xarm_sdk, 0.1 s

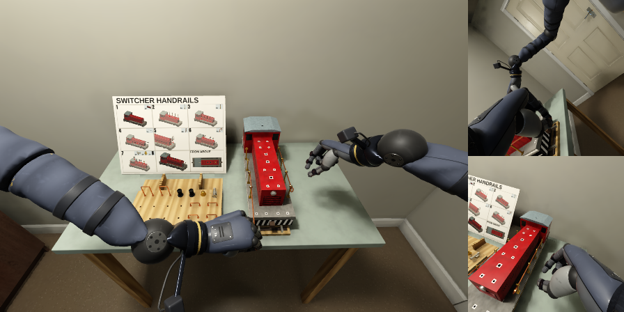R 535 -231 977, 4 42 -90, 100 0 5, 4, tips 15 32 125, 16 60 125, 6 43 74, -10 40 66, -21 39 59. L 338 -54 929, 23 -48 -85, -8 86 -50, 0, tips 15 -42 124, 17 -51 125, 6 -45 62, -10 -43 56, -22 -42 51. Base. Camera 135 -2 1376, 76 -2 -65, -2 -100 0
right.set_servo_cartesian([535.0, -230.9, 976.9, 176.9, -25.0, 91.3])
right.set_gripper_position(39)
right.move_thumb(15.4, 32.5, 124.9)
right.move_index(15.8, 60.4, 125.4)
right.move_middle(6.5, 43.3, 74.2)
right.move_ring(-9.6, 39.8, 66.4)
right.move_little(-21.0, 39.4, 59.4)
left.set_servo_cartesian([338.1, -53.8, 928.8, -149.3, 9.0, -169.3])
left.set_gripper_position(0)
left.move_thumb(15.0, -41.8, 123.9)
left.move_index(16.7, -51.0, 125.2)
left.move_middle(6.4, -44.8, 62.3)
left.move_ring(-10.3, -43.2, 55.8)
left.move_little(-22.2, -41.8, 50.6)
base.move(0.0, 0.0, 0.0)

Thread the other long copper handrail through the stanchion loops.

right.set_servo_cartesian([535.0, -230.7, 976.9, 176.9, -25.0, 91.3])
right.move_thumb(15.5, 32.2, 124.1)
right.move_index(15.3, 60.0, 125.3)
right.move_middle(6.4, 43.5, 73.7)
right.move_ring(-9.6, 39.7, 66.5)
right.move_little(-20.8, 39.4, 59.5)
left.set_servo_cartesian([338.0, -53.7, 928.8, -149.3, 9.0, -169.3])
left.move_thumb(16.0, -51.4, 120.2)
left.move_index(18.5, -42.7, 121.5)
left.move_middle(6.4, -44.8, 62.2)
left.move_ring(-10.6, -42.7, 55.6)
left.move_little(-21.9, -41.8, 50.5)
